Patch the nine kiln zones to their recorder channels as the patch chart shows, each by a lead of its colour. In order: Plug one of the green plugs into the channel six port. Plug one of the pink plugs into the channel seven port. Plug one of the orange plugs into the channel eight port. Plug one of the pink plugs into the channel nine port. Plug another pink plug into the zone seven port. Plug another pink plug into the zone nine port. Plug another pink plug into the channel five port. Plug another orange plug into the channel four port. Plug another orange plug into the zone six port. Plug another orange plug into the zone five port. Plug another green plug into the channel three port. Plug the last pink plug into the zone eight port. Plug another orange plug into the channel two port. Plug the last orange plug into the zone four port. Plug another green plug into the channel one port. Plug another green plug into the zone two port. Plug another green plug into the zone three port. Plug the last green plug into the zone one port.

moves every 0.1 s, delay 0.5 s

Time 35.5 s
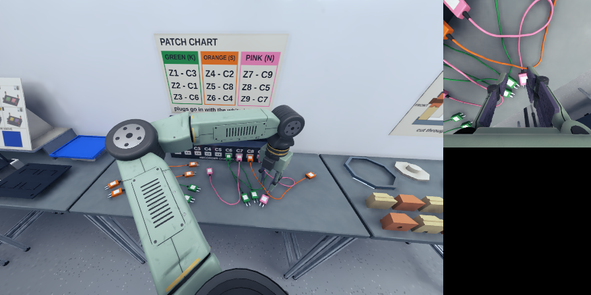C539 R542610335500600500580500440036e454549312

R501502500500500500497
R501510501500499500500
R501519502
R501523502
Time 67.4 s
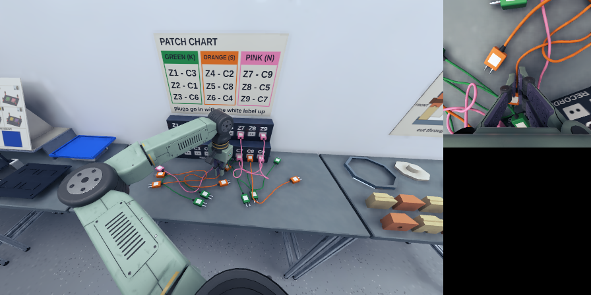C538 R498621358500600500414500551002e432568295

Re501495500
hold
hold
hold
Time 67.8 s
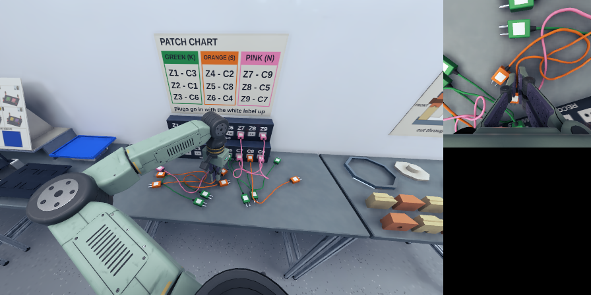C538 R494620351500600501412500548002e428568289

hold
R500500500500500500513
hold
hold
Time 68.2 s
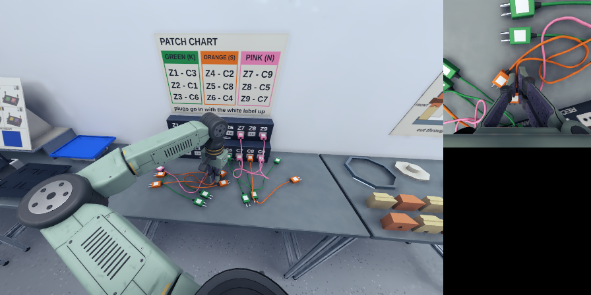C538 R494620349500600500412500547002e428566288

hold
hold
hold
R500498500500500500504
R500490500
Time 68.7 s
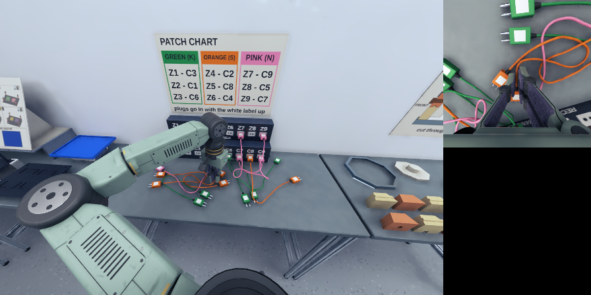C538 R494620349500600500412500547010e428566288

R501482502500500500514
R505476509
R509475515500500500511
R511480519
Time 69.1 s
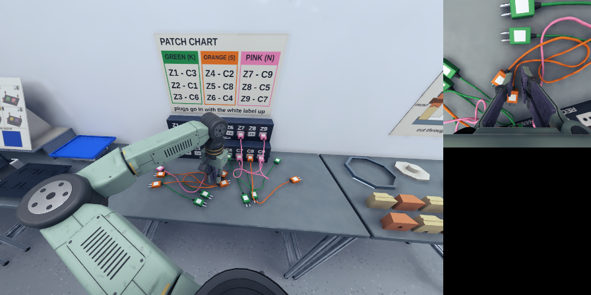C538 R494620349500600500412500547015e428566288

R511488518
R507495513
R504499507
hold
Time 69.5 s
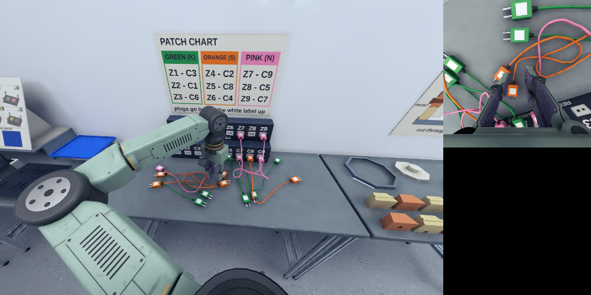C538 R495613351500600500412500547030e429563289

hold
R501502500500501500500
R505511500500504500500
R509522500500507500500
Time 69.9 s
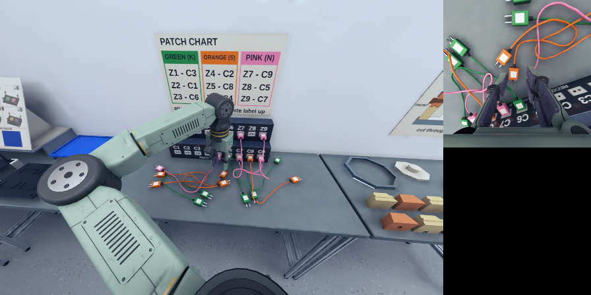C538 R499608358500600500412500547036e434560296

R507531500500506500500
R503531500501503500500
R500525500
R500517500500501500500
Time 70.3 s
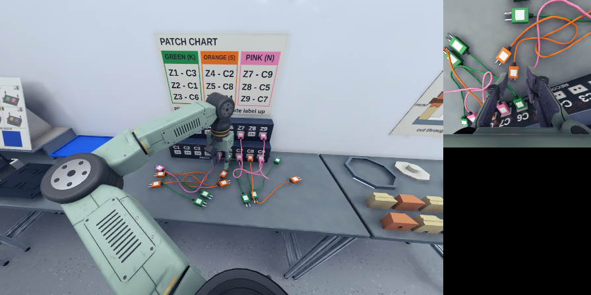C538 R499608358500600500412500548036e435560296

R500509500
hold
hold
R500500500500500500464
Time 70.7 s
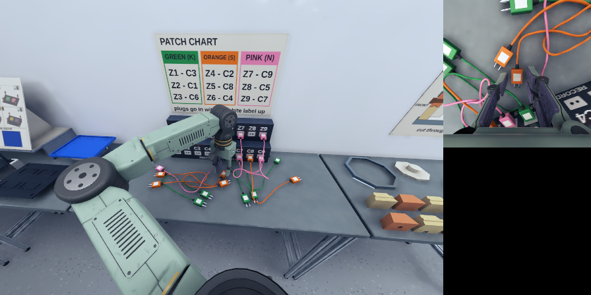C538 R502620358500600500416500554036e434567298

hold
hold
hold
hold
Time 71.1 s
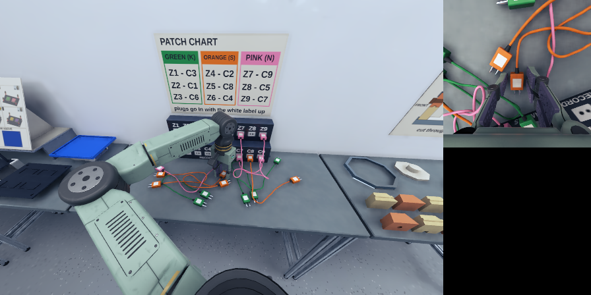C538 R502623358500600500416500555036e434568298

hold
hold
hold
hold
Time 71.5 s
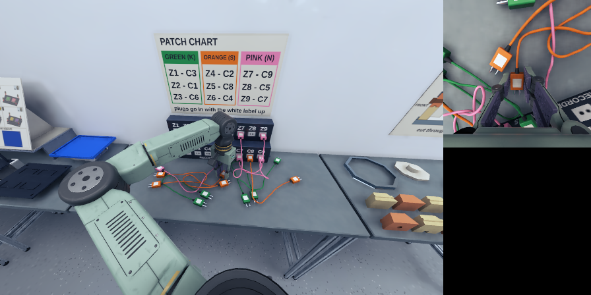C538 R502623358500600500416500555025e434568298

hold
R500487500
R500472500500498500500
R500456500500491500500
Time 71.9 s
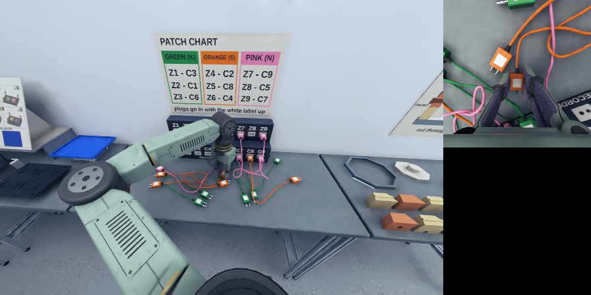C538 R502623358500600500416500555024e434568298

R498450500500484500500
R488453505500479500500
R476466511500476500500
R464494517499475500500
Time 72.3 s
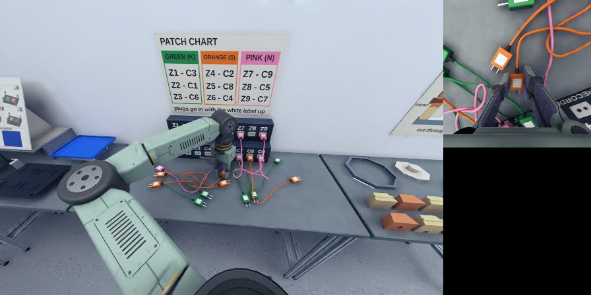C539 R502618358500600500416500554024e435566298

R460519519499478500500
R466533522500486500500
R477533523
R489527521501499501500
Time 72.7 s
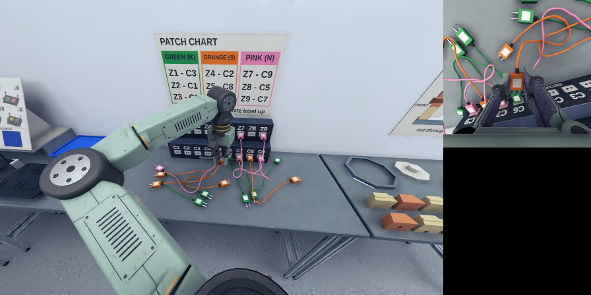C538 R498601360500600501406500533024e436557297

R497519515
R501510508
hold
hold
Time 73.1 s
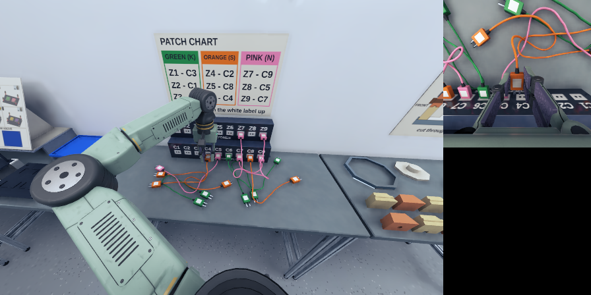C538 R484608368501600499400501508024e434559294

R500500500
hold
hold
hold
